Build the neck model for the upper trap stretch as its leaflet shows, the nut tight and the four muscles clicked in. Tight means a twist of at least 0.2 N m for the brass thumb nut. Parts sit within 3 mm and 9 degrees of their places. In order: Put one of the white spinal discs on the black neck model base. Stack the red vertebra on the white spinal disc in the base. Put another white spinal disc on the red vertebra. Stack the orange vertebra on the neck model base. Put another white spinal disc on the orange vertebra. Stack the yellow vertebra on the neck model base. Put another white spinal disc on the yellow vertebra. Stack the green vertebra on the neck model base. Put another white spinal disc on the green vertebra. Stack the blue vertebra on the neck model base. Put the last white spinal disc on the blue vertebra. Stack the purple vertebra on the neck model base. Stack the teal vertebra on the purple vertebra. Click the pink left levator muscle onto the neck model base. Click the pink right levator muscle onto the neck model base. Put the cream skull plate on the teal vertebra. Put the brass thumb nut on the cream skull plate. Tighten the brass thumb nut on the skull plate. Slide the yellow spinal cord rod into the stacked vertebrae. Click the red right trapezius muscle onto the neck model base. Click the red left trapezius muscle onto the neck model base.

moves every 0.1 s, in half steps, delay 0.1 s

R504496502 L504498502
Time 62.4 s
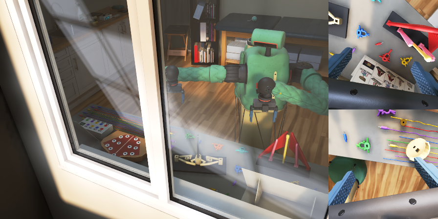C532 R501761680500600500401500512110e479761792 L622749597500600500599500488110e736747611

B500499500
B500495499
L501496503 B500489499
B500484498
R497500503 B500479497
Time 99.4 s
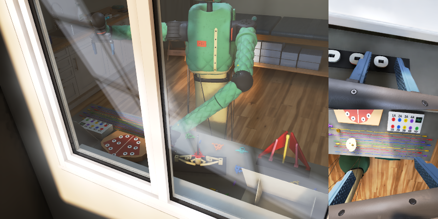C532 R395682713500600500402500521110e384682826 L475815586458567439417500556043e600700628

L493534490500492500500
L490546489498490499500
L491540485498490499500e468562527
L493534490e480562524
L501522494e489552519
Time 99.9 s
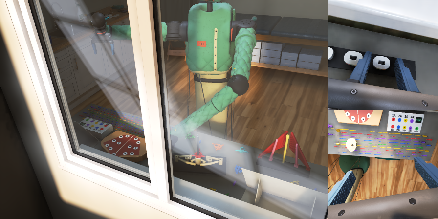C532 R395682712500600500402500521110e384681826 L473823584462567436414500551043e595709631

L503510497e490532513
hold
hold
L501496503500500500460
L501496503500500500460
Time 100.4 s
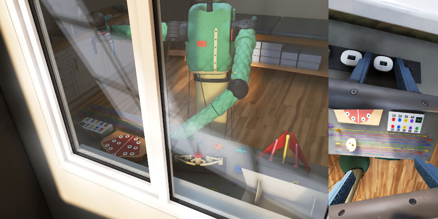C532 R395682713500600500402500521110e384682826 L473827582463567436414500550043e595715633

L501496503500500500460
L504496502500500500466
L504494502
L504486502
L502476501
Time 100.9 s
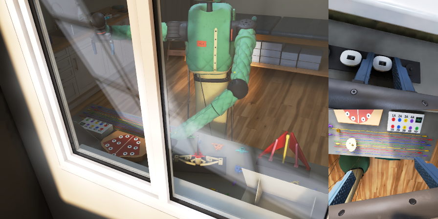C532 R395682713500600500402500521110e384682826 L473827582463567436414500550034e595715633

L502464501
L502456501
L501456503
L503462503
L504474502
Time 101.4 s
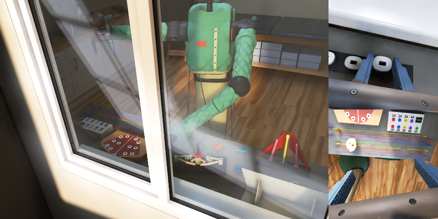C532 R395682713500600500402500521110e384682826 L472818582463567436414500550034e597709631

hold
hold
hold
L516472509
L534444518502498501500
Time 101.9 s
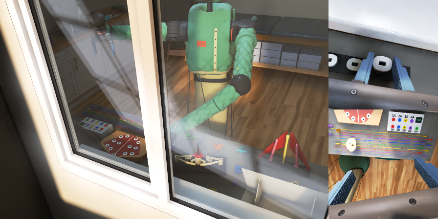C532 R395682712500600500402500521110e384682826 L473815583463567436414500550034e598707630

L560420523505496503500
L581410530508494502500e569432474
L594404535507484499500e567428478
L598406541506472496500e553434485
L603408543503464495500
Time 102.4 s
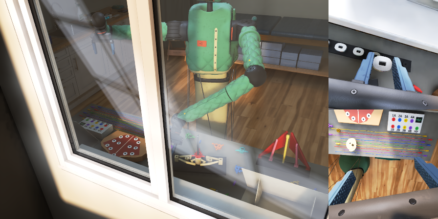C532 R396682713500600500402500521110e384681826 L488796589466569436411497545034e615691624

L605410544500462496500
L607414545496468500500
L609418541495478502500
L604428528495490502500e577456500
Re497496492 L597442518494498499500e573456505
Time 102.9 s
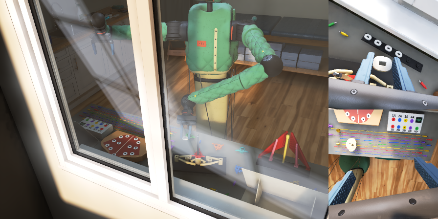C532 R395682713500600500402500521110e384682826 L518772601485568429402498519034e635677622

L575470510
L549494507
L521500503
hold
hold
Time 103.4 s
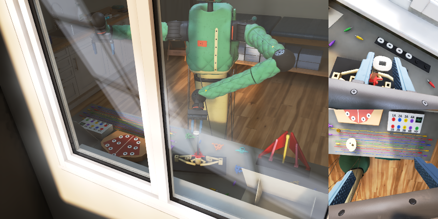C532 R395682713500600500402500521110e384682826 L531767602486567427402499519034e649671623

L503498503
hold
hold
L505496503
hold
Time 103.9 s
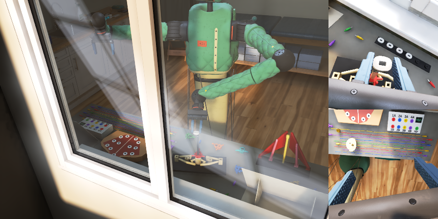C532 R395682713500600500402500521110e384682826 L531767602486567427402499519034e649671623

hold
hold
L508500506498500499500
L515500511496498498500
L515506511
L509510509
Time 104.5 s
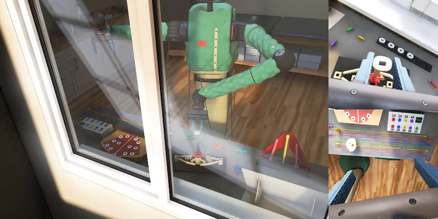C532 R395682713500600500402500521110e384682826 L533768604487566426402500518034e650671623

L505512504498500499500
L504512502
L502518501
L502522501
L503524503
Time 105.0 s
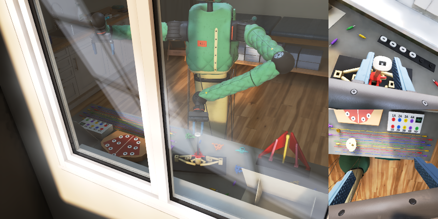C532 R395682713500600500402500521110e384682826 L533772604487565426402501518034e649674623

L504524502
L504530502499500502500
L502540501
L502558501e474538499
L502570501e476546500
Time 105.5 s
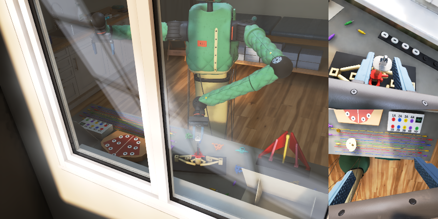C532 R395682713500600500402500521110e384682826 L533782604487565425402500518034e648680623

L503582499e477560503
L503586499e476564504
L504578500e473558505
L504566500
L502548501
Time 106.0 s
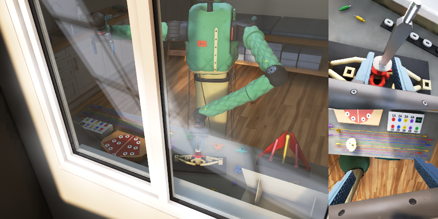C532 R395682713500600500402500521110e384682826 L533803604487565425402500518034e643693624

L502528501
L502512501
hold
hold
hold
L502498501500500500514
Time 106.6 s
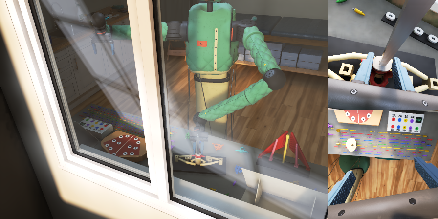C532 R395682713500600500402500521110e384682826 L533809604487565425402500518034e642699624

L502498501500500500509
hold
L504496502
hold
hold
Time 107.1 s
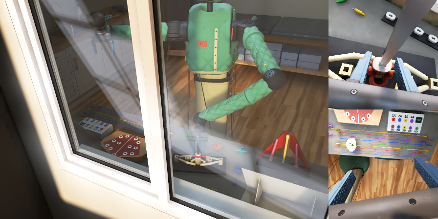C532 R395682712500600500402500521110e384682826 L534809604487565426402500518043e642699624

L502488510
L505472522
L518458543503494499500
L533448566511482496500e508480497
L550454582518468495540e507490499
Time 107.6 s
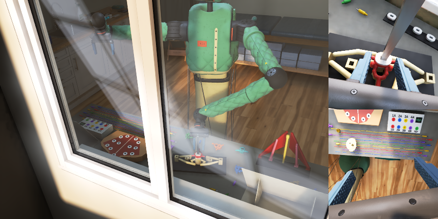C532 R395682712500600500402500521110e384682826 L535804608488566426401501516043e643697624

L565474587521454492540e503516503
L576504588520444489540e498546508
L580522585513436491520e494568513
L578538575501436494500e494582517
L580548565491438496500e500590524
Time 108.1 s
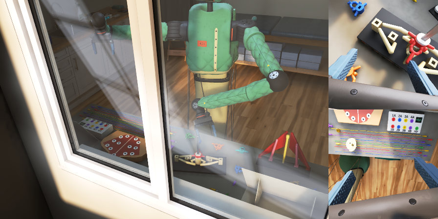C532 R395682713500600500402500521110e384682826 L551801630521576439403507475093e646702626

L581552559483444499500e507590528
L577550553478452501500e512580527
L557544539482468501500
L528536520491486500500
L509530509
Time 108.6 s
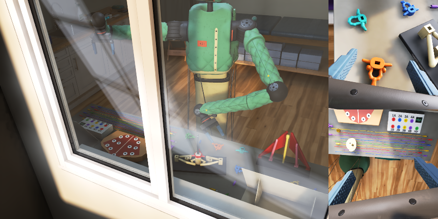C532 R395682713500600500402500521110e384682826 L570814645548568445424500434093e650722632

hold
L502502501
hold
hold
hold
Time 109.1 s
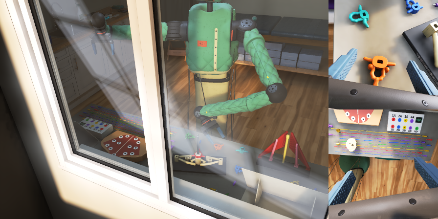C532 R395682712500600500402500521110e384682826 L570817645548568445425500434093e649725633

hold
hold
L500498500
hold
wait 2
L507516499
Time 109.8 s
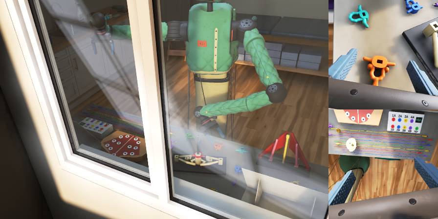C532 R395682712500600500402500521110e384682826 L570817645548568445425500434093e649725633

L513534495500498500500
L515544491
L514542489
L510534492
L509524495
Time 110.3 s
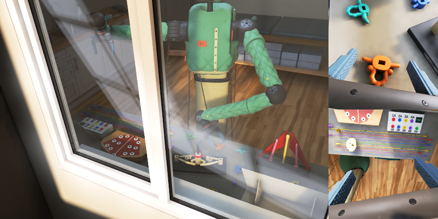C532 R395682713500600500402500521110e384682826 L573826643549568445425500433093e650729635

L505512498
hold
hold
L502496501500500500460
L502496501500500500460
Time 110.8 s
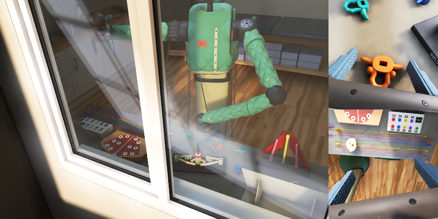C532 R395682713500600500402500521110e384682826 L574830642549568445425500433093e650730635

L502498501500500500460
L502498501500500500460
L502496501500500500490
L502488501499500502490
L502476501499500502490
L504464502
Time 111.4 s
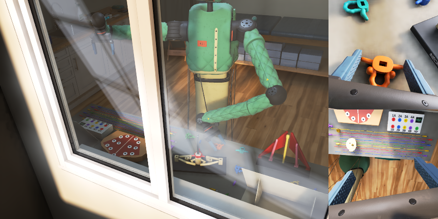C532 R395682713500600500402500521110e384682826 L573829642549568446425500433077e651730635

L503456503e498476490
L501458503
L500462500
L502476501
L502490501
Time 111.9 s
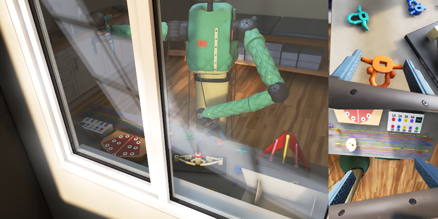C532 R395682713500600500402500521110e384681826 L574819642548568445425500434077e653724633

hold
hold
L498472499502504501500
L490446493504510500500
L472422480508522502500
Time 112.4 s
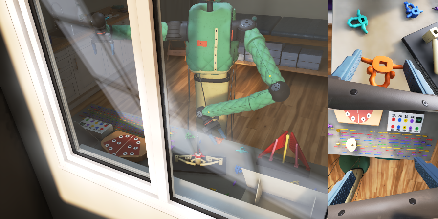C532 R395682712500600500402500521110e384681826 L573815642547569445424500435077e653723633

L455410468510534502500e489416471
L442402454509544504500
L436402444507552503500
L436408442503554503500
L437406440500556504500
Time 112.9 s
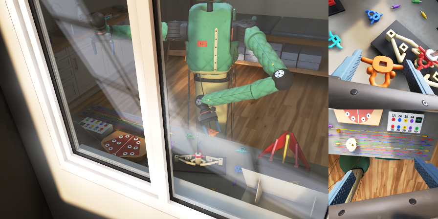C532 R395682712500600500402500521110e384682826 L559792630524574437406503467077e653701626

L439408437496554505500e509404491
L441410431491550505500e507408494
L449420433489542504500
L460436440490534502500
L472462456492520503500
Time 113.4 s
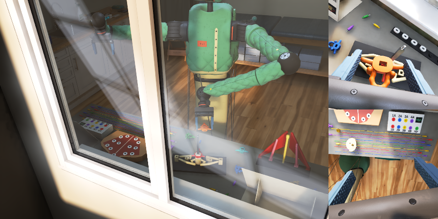C532 R395682713500600500402500521110e384682826 L543770613493570429400500510077e657676624

L482484472495510502500
L492496490497504501500
L499496497
hold
hold
L496498498
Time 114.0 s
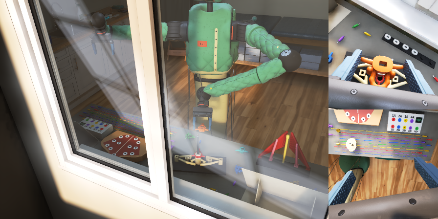C532 R395682712500600500402500521110e384682826 L540767608487568428402499517077e658672624

L488498492
L486498491
L488498492
L490498493498502499500
L490498493
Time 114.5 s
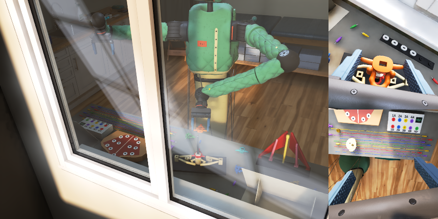C532 R395682712500600500402500521110e384682826 L537767606487568428401499517077e655673624

L490498493
L491498496
L493502497
L495508497
L499512497
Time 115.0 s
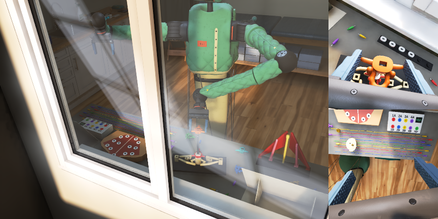C532 R395682713500600500402500521110e384682826 L534767604487568428402500518077e652673623

L502514501
L504518502
L503520503
L504522502e481514498
L504524502
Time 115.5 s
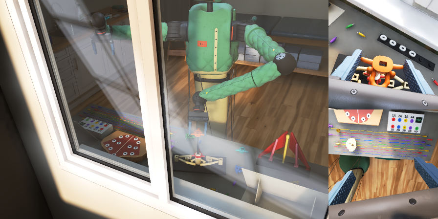C532 R395682713500600500402500521110e384682826 L533772604487568428402500518077e651676623

L502528501
L502536501
L502552501
L502566501
L502578501
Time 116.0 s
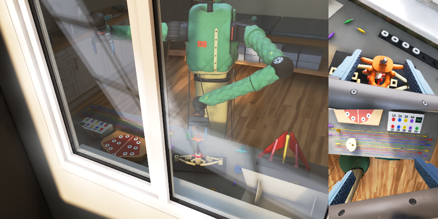C532 R395682713500600500402500521110e384682826 L533780604487568428402500518077e649682623

L502584501e472562505
L502576501e472552505
L502564501499500502500
L502544501
L502530501
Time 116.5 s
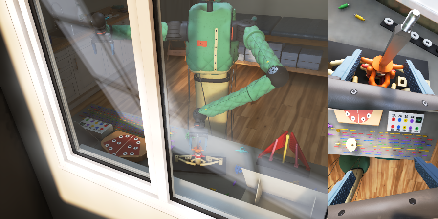C532 R395682713500600500402500521110e384682826 L533801604487568427402500518077e644696624

L502512501
hold
hold
L502496501500500500515
hold
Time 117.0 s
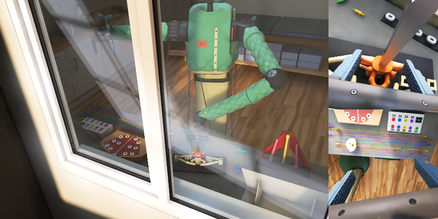C532 R395682713500600500402500521110e384682826 L533807604487567427402500518077e644699625

hold
hold
L503494503
L505478518
L509454533
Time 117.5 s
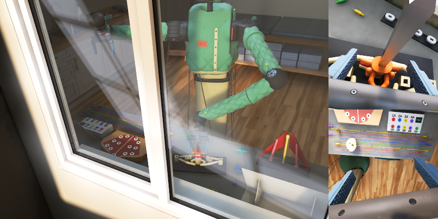C532 R395682712500600500402500521110e384682826 L533806604487568427402500518092e644699625

L510418540
L509390537500500500460e512436492
L505374527501500498460e510418492
L504366511503502497460e513410495
L500378476509508495470e527410499
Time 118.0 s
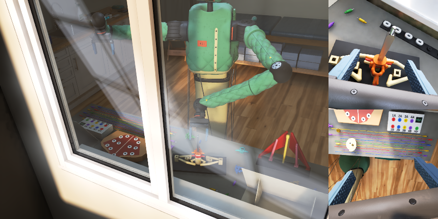C532 R395682713500600500402500521110e384682826 L535785612487568428402500518073e648685623

L497402439514514493500e527410504
L494450403518518490500e518436504
L490496383519522491500e504464502
L489544385521524492500e486502498
L486566392520526494500
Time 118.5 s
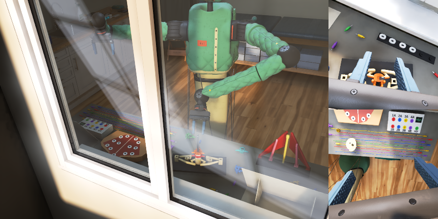C532 R395682713500600500402500521110e384682826 L533767594483577439405504531043e655667624

L485594409520524496500
L482602424516520499500
L481610432
L478612433504504502500
L478606443499500502500e428588500
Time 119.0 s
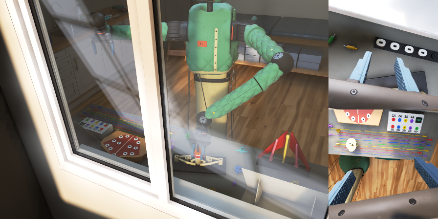C532 R395682712500600500402500521110e384682826 L528791570477586455412501547043e646677623

L482594452e430578503
L489576471e445566505
L496554485e462554507
L501532498e472534505
hold
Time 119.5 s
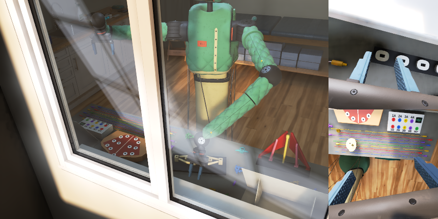C532 R395682712500600500402500521110e384682826 L524812559476586455412500547043e635693623

hold
hold
hold
L502498501
L499508497
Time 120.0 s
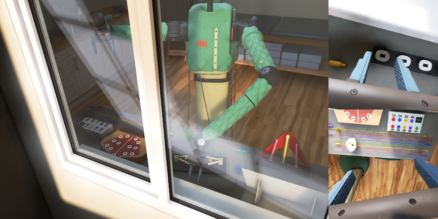C532 R395682713500600500402500521110e384682826 L524815559476586455412500548043e634694623

L494526493
L492540490
L492546488499502502500
L494540489
L498534495
